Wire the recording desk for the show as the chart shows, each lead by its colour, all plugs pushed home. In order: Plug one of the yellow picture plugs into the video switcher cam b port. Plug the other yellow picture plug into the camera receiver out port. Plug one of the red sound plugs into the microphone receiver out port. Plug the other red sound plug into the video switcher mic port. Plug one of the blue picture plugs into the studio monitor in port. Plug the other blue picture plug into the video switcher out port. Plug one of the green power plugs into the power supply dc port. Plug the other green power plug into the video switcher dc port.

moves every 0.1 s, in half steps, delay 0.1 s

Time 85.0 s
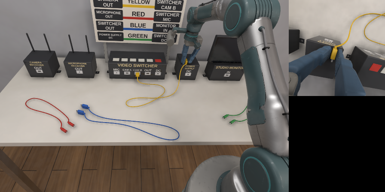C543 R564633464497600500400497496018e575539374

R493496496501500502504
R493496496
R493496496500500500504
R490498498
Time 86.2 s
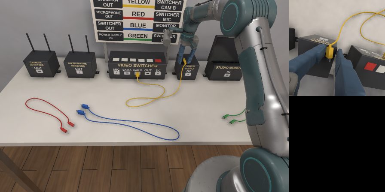C543 R559633464496600500400496496032e573539373

R499502498
R500500498
hold
hold
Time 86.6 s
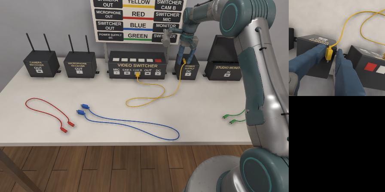C543 R558634464496600500400496496032e573540374

hold
hold
hold
hold
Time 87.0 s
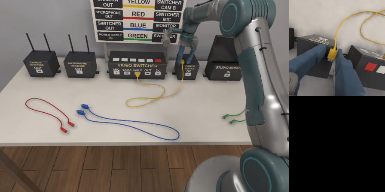C543 R558634464496600500400496496032e573540374

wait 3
R501498494
hold
R501496494
hold
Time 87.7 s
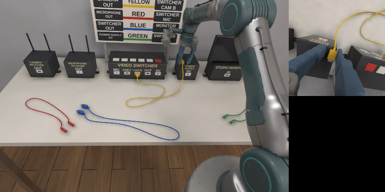C543 R558634463496600500400496496032e573539374

R503498497500500500497
R503498497
R503498497500500500493
hold
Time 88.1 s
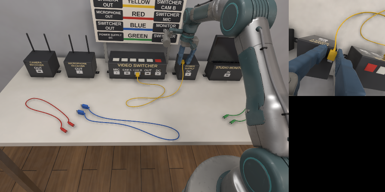C543 R559634463496600500400496496025e573539373

R500498498502500500497
hold
hold
hold
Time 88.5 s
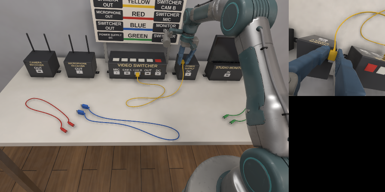C543 R559634463496600500400496496022e573539373

R501496496500500500478
hold
hold
hold
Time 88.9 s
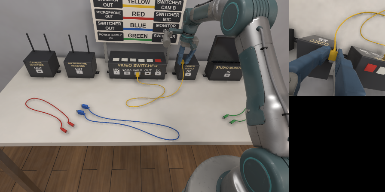C543 R559634463496600500400496496020e573539373

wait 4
R501488496
R501478494
R499468487
R494468476
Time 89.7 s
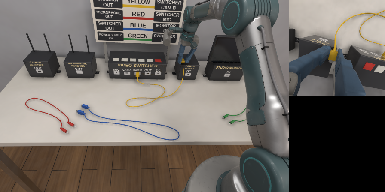C543 R559632463496600500400496496019e573538372

R488472458
R481478444
R477482435
R472488431
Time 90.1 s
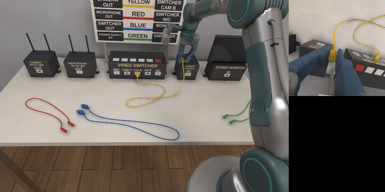C543 R555627454496600501400496496019e572530366

R463490435
R452492443
R443496455
R436500466
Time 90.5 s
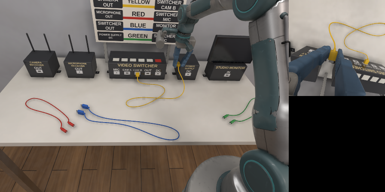C543 R548625442497600501400497496019e569522357

R432504475
R431504481
R432504483
R436504484
